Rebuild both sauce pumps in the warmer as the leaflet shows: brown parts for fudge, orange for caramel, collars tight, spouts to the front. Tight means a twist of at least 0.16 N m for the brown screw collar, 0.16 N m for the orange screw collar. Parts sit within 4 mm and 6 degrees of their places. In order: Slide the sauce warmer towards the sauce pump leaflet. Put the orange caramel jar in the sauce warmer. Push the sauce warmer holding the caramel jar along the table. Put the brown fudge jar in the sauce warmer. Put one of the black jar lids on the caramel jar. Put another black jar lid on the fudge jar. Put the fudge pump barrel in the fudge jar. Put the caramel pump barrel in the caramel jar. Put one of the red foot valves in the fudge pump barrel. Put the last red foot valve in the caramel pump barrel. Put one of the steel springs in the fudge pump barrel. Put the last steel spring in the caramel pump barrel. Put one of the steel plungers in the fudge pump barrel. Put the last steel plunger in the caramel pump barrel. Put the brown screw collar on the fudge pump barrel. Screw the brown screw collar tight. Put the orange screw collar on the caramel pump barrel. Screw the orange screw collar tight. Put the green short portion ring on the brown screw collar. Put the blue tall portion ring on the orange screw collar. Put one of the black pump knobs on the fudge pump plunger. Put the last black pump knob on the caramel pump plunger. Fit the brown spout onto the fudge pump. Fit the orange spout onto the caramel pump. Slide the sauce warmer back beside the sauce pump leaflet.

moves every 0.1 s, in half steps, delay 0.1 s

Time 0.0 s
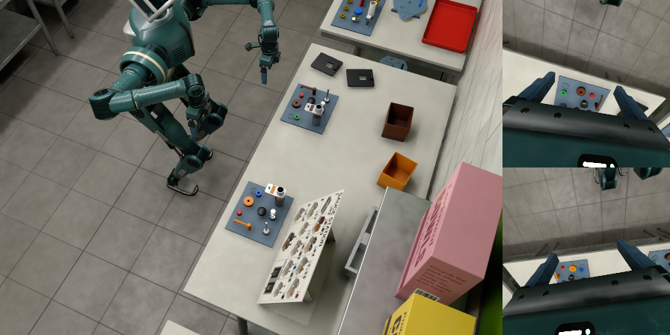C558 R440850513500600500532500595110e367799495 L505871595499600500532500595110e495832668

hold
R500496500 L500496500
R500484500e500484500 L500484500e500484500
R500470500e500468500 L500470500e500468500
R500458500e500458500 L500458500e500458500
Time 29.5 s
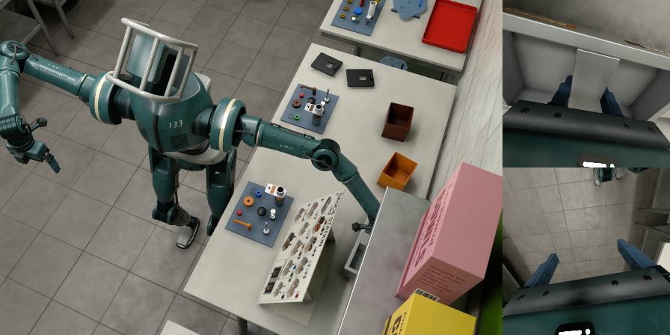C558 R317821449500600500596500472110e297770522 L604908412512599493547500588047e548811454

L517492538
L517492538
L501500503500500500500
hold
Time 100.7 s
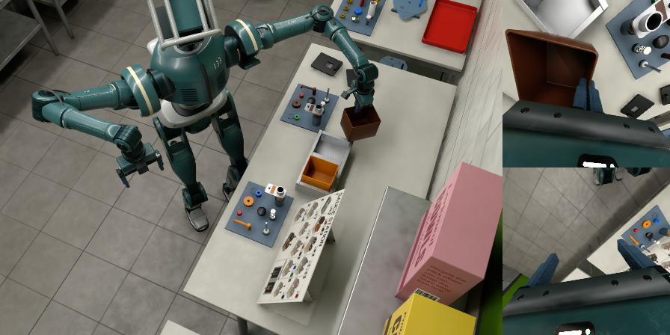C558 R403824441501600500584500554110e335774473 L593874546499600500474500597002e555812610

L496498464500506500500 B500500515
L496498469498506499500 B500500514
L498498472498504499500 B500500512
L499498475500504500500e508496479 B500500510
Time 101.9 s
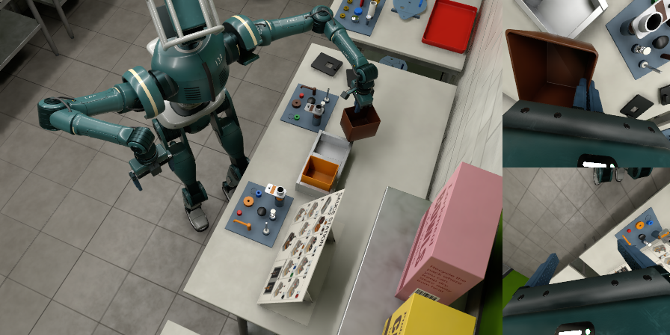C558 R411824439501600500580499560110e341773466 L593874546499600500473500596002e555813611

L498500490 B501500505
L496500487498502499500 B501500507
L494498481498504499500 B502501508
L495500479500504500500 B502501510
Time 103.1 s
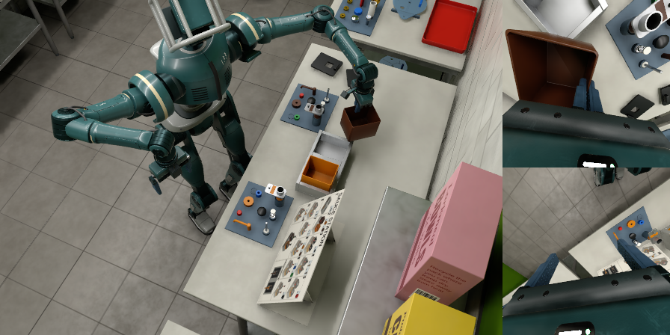C558 R428824437501600500573500569110e356773455 L593874546499600500474500597002e556814611

L489498456500508500500 B504502521
L489498456500508500500 B504502522
L488498453498508499500 B504502522
L486498453498510499500 B504502523
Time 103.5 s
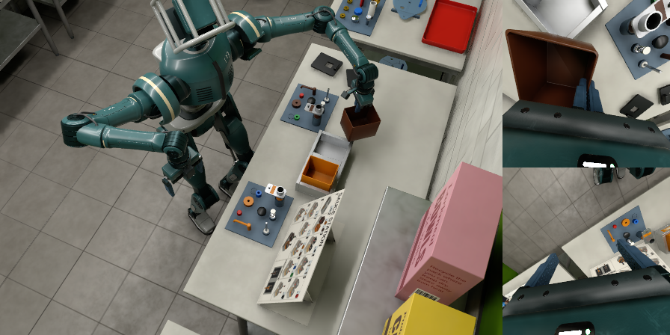C558 R438824436500600500568500573110e364773450 L593874546499600500473500596002e557815612

L486498453500510500500 B505502523
L485500450500510500500e510496462 B505502524
Re501508503 L487500451498510499500 B505502524
L487498451498510499500e509498464 B504502524
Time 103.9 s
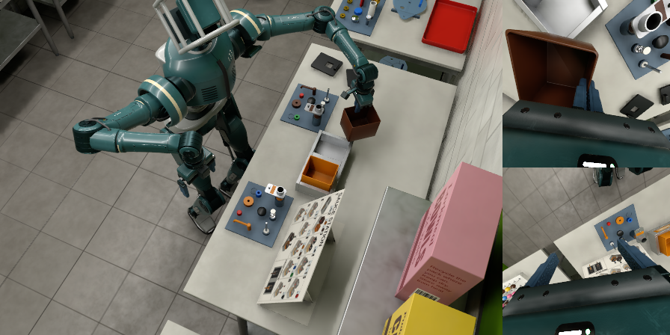C558 R449824436500600500562500578110e375773444 L593874546499600500474500597002e557815612

Re499504502 L484498452500510500500 B504502524
L487498451500508500500e510494462 B505502524
L486502453499508502500 B505502523
L489494452498508499500 B505502523
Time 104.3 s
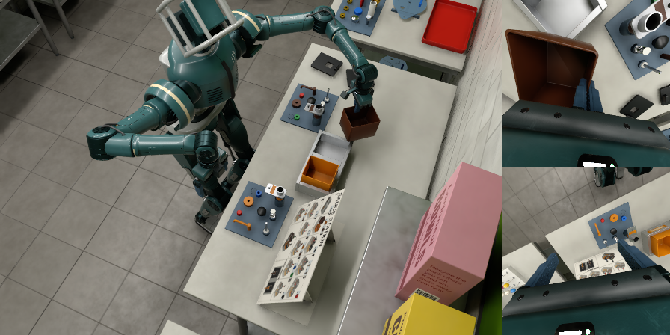C558 R460824436500600500556500583110e385775440 L593874546499600500473500596002e557815612

L487498455500510500500 B504502522
L487500455500510500500 B504502522
L489500456498508499500 B504502521
L490500459498508499500 B504502520
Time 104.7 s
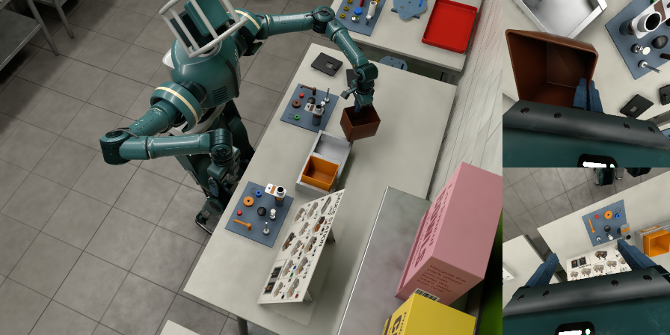C558 R470824438500600500551500586110e395775436 L593874547499600500474500596002e557815612

L489500461500508500500 B504502519
L489498463500506500500 B503502518
L490498466500506500500 B503502517
L489498468498506499500 B503502516
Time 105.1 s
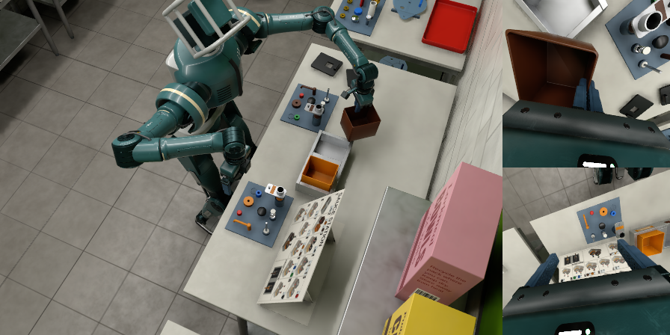C558 R478824440500600500546500589110e404775434 L593874547499600500473500596002e556815612

L492500471498506499500 B503501515
L493500474500506500500 B503501513
L494498477500504500500 B502501511
L495498479500504500500 B502501510
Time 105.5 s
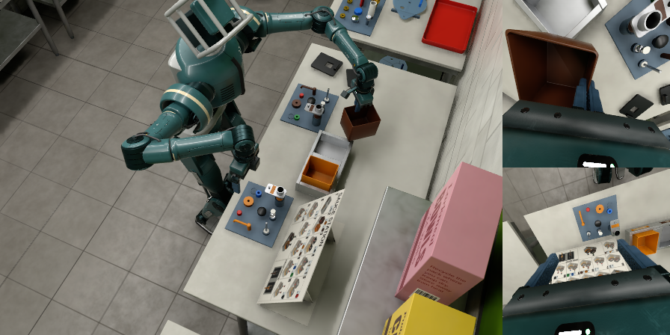C558 R484824441500600500542500591110e410775432 L593874547499600500473500596002e556815612

L495498484 B502501509
L496500487500502500500 B501500507
L497500487 B501500505
L497498492498502499500 B501500503
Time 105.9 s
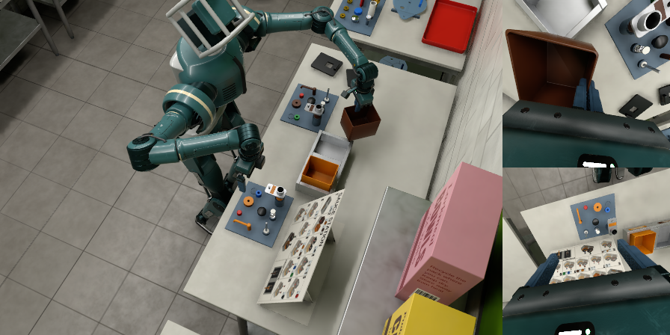C558 R487824442500600500540500592110e413775432 L593874547499600500473500596002e556815612

hold
hold
hold
L496500498500504500500
L492500494500510500500
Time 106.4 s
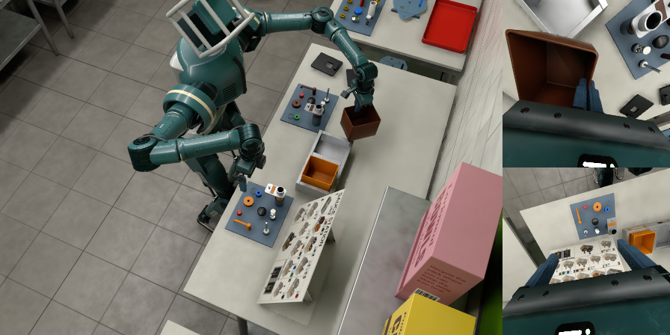C558 R488824442500600500540500592110e414775432 L593874547499600500474500596002e556815612

L486500488500518500500
L481502484500526500500
L478504482500530500500
L476504481500530500500
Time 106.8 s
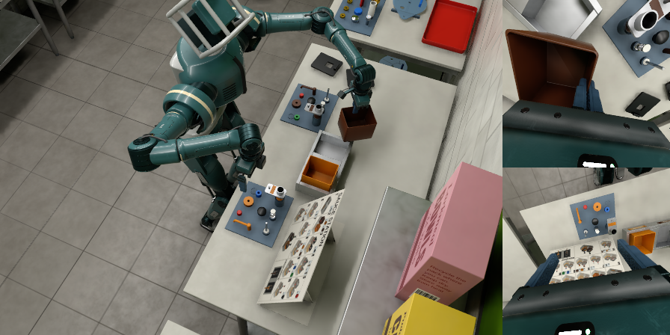C558 R488824442500600500540500592110e414775432 L590875544499600500489500599002e556816611

L477502479500530500500
L477502479500532500500
L476504481498532499500
L475504483498530499500
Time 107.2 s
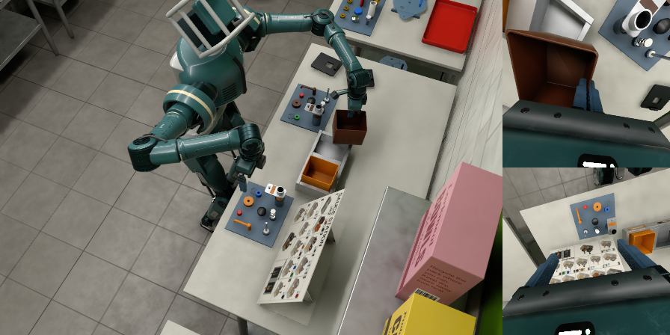C558 R488824442500600500540499592110e414775432 L585876540499600500513500599002e556816609

L475502483500530500500
L476504481500528500500
L473510473499524502500
L471516469499516502500
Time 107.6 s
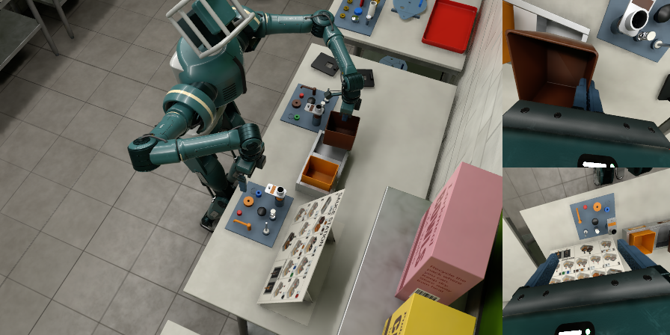C558 R488824442500600500540500592110e414775432 L579877536500600500535500594002e556817607

L476514472500508500500
L482512478
L490506488
hold
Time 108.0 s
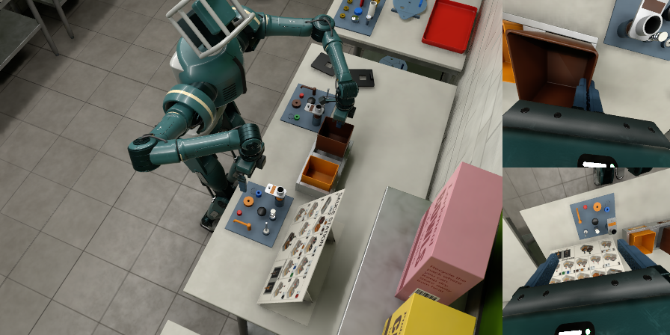C558 R488824442500600500540500592110e414775432 L574880530500600500540500592002e556818603

hold
hold
L503504499
L503508499
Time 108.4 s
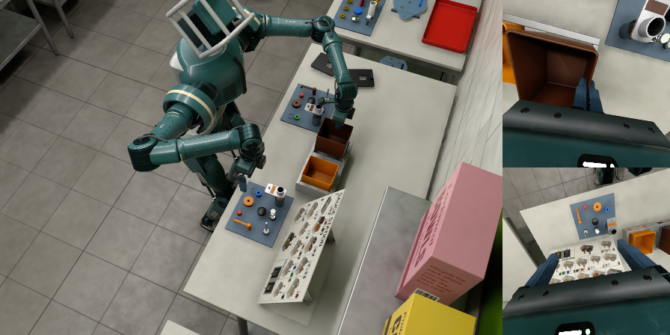C558 R488824442500600500540500592110e414775432 L574880530500600500540500592002e556819603

L501510498
L500510500
L502510501
L502510501
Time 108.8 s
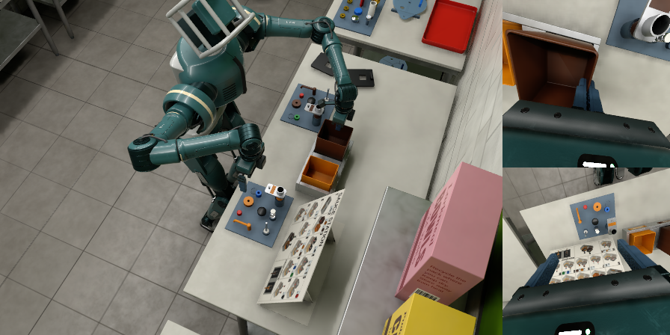C558 R488824442500600500540500592110e414775432 L575883530500600500540500592002e556820602

L501510498
L498514499
L500500500
hold
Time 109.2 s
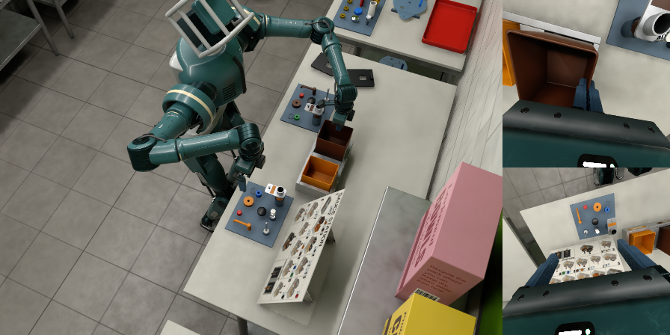C558 R487824442501600500540500592110e414775432 L575883530500600500540500592002e556820602

hold
hold
hold
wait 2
L497498501
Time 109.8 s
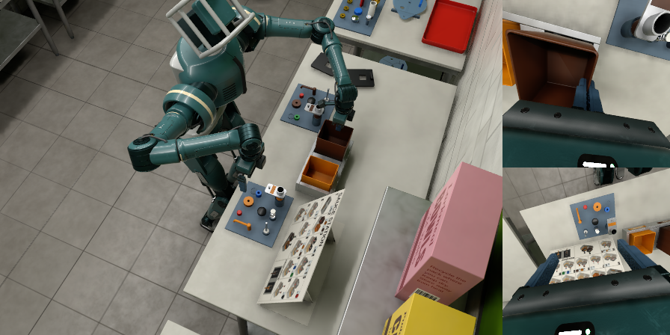C558 R488824442500600500540500592110e414775432 L575883530500600500540500592002e556820602

L496498500
L497502501
L498508499
L500510500
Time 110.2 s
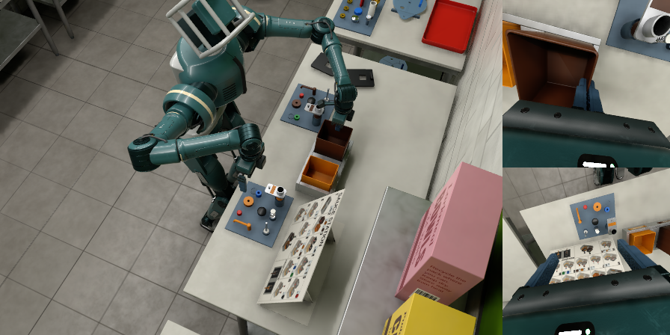C558 R488824442501600500540500592110e414775432 L574883530499600500540500592002e556820603

L500514500
L500500500500500500500
hold
hold
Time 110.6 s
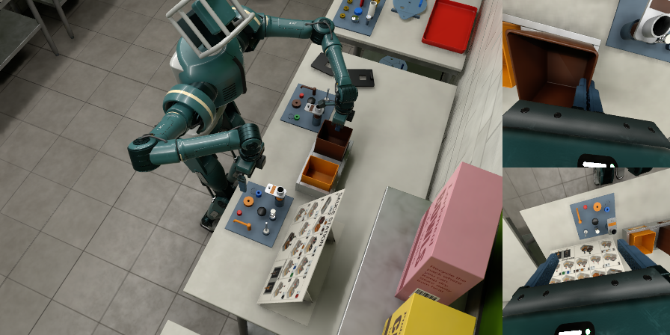C558 R488824442500600500540500592110e414775432 L574883530499600501540500592002e556820602

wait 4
L500502500
L500504500
L500506500
hold
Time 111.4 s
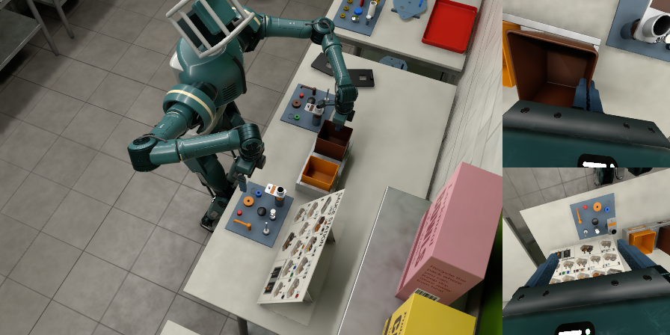C558 R488824442501600500540500592110e414775432 L574883530498600501540500592002e556820602

L500508500499500497500
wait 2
L499506502
hold
L503508499
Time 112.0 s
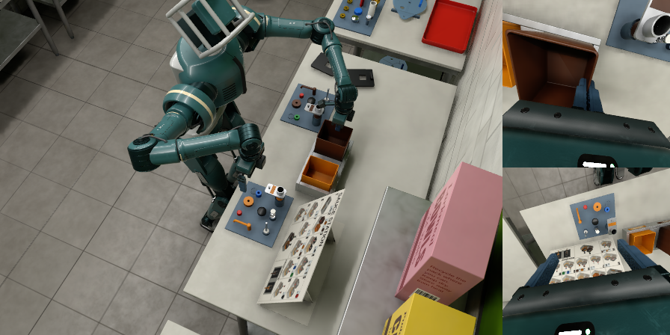C558 R488824442501600500540500592110e414775432 L574883530499600500540500592002e556820602

hold
L503506499
L501506498
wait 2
L500506500
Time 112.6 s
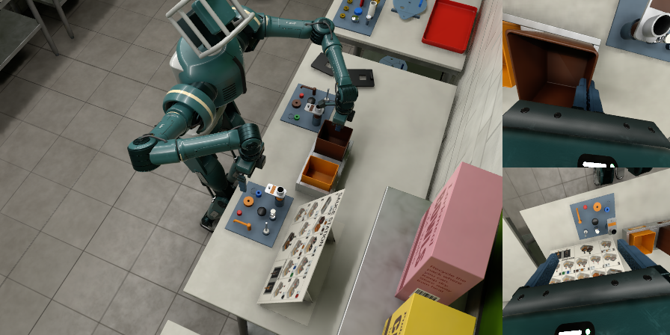C558 R488824442501600500540500592110e414775432 L574883530498600501540500592002e556820602

hold
L501508498
L499508497
hold
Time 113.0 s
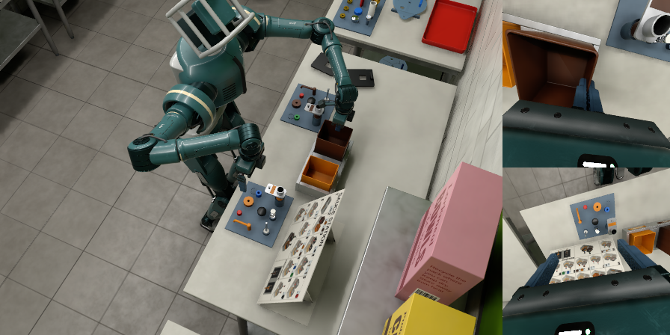C558 R488824442501600500540500592110e414775432 L574883530498600501540500592002e556820602

L496506498
L497506501
hold
L498508504
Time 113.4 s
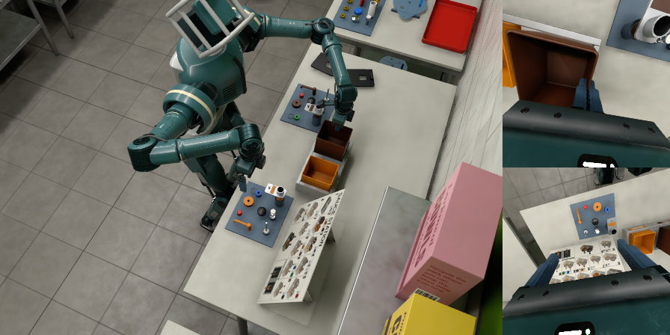C558 R488824442501600500540499592110e414775432 L574883530499600500540500592002e556820602

L500508504
L502508505
L504508506500502500500
hold
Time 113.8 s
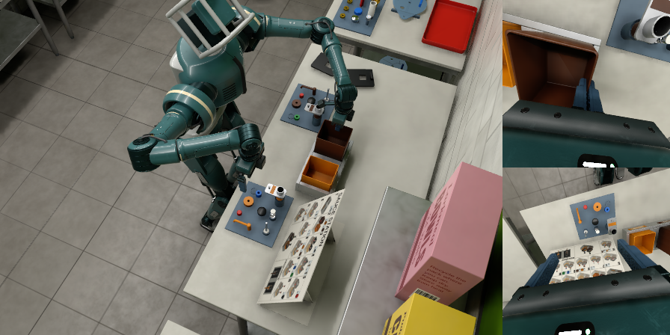C558 R488824442501600500540499592110e414775432 L574883530498600500540501592002e556820603

L505506503
L503506504
L503506504500498496500
L501508503
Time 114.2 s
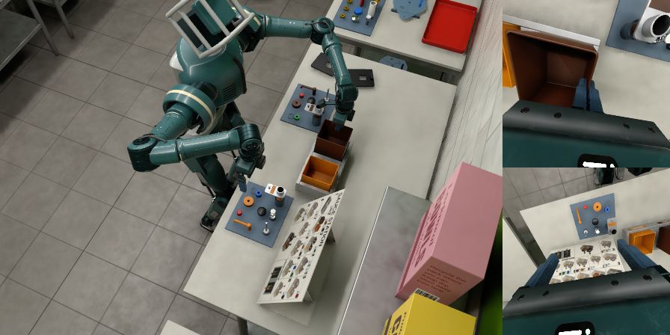C558 R488824442501600500540499592110e414775432 L574883530498600500540501592002e556820603

L503508504502496496500
L504508502501498498500
hold
L504508502
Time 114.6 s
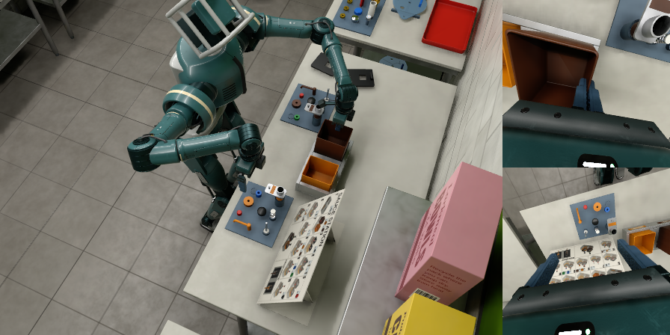C558 R488824442501600500540499592110e414775432 L574883530498600500540501592002e556820603

L504508502500502496500
hold
L504508502500504496500
hold
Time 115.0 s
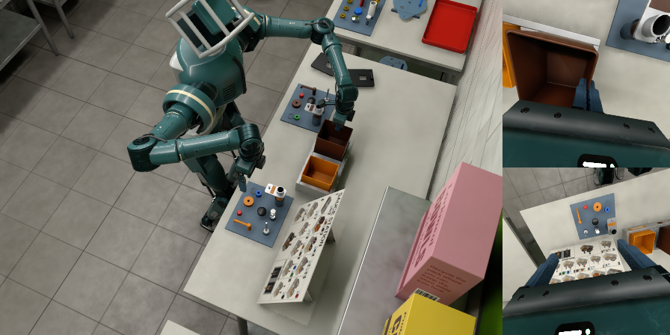C558 R488824442501600500540499592110e414775432 L574883530498600500541501591002e556820602

L504506502500500496500
L504506502500498496500
L504508502499496497500
L504508500
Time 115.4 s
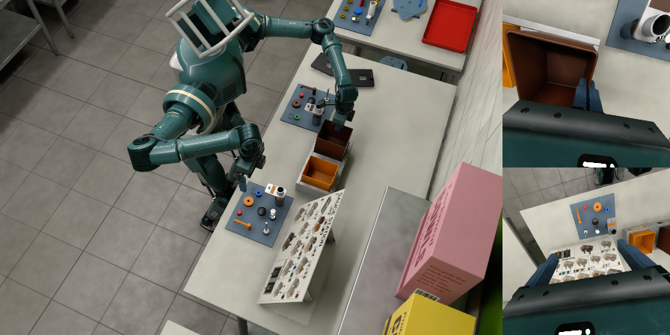C558 R488824442501600500540499592110e414775432 L574883530498600500540500592002e556820602

L505506498
L506506496
L506506496
L503506495
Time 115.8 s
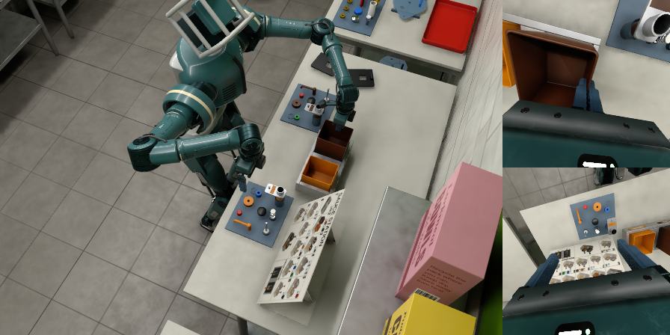C558 R488824442501600500540500592110e414775432 L575884530498600501540500592002e556821602

L497504496499500497500
hold
L499502497
L500506500
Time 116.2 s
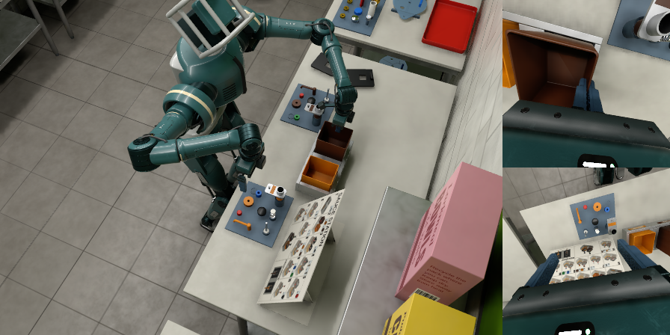C558 R488824442500600500540500592110e414775432 L575885529499600500540500592002e556821601

L500508500500500500500
L500506500
L501506498500502500500
L500506500
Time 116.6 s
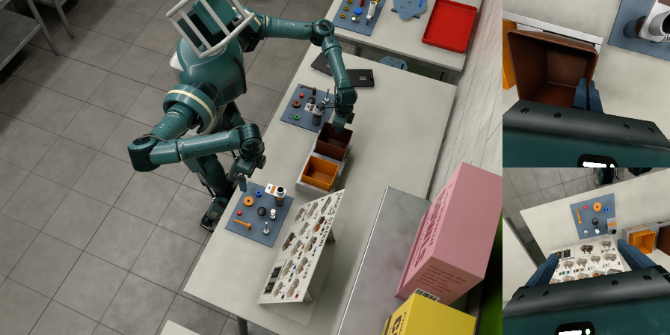C558 R488824442500600500540500592110e414775432 L575887529499600501540499591002e556822601

L500506500
L500506500
L500508500
L500508500501500498500
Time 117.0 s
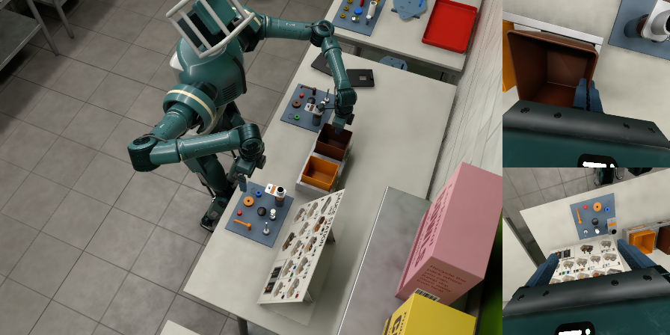C558 R488824442500600500540500592110e414775432 L575888529499600501541500591002e556822601

L500506500
L500506500
L502508501498500499500
L502508501
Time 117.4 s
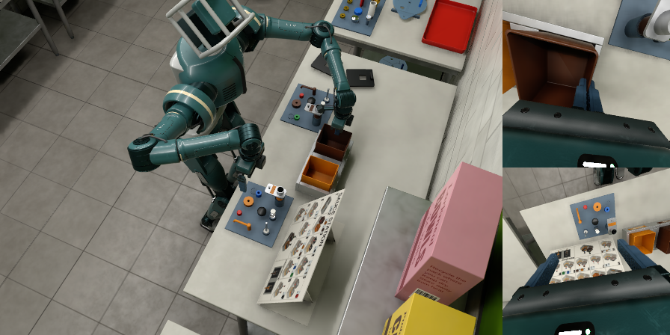C558 R488824442500600500540500592110e414775432 L575890529500600501541499591002e556823601

L500506500
L501506498
L501506498
L500506500
